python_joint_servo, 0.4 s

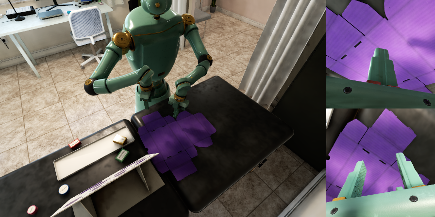R joints 69 57 -52 128 130 -136 69, 428 -259 847, 0 -1 -100, -71 71 0, 50. L joints 78 -4 -77 72 88 -94 37, 524 -129 751, 9 -26 -96, 89 45 -4, 0. Torso joints 199. Base. Camera 1068 -556 1578, -57 35 -74, 54 84 -2
right.servo_j([1.206, 0.999, -0.909, 2.234, 2.263, -2.369, 1.200])
right.gripper.move(0.050)
left.servo_j([1.370, -0.070, -1.351, 1.262, 1.541, -1.641, 0.651])
left.gripper.move(0.000)
torso.move(0.199)
base.move(0.000, 0.000, 0.000)

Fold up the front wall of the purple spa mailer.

right.servo_j([1.204, 0.999, -0.908, 2.233, 2.262, -2.368, 1.198])
left.servo_j([1.297, -0.083, -1.353, 1.192, 1.408, -1.485, 0.430])
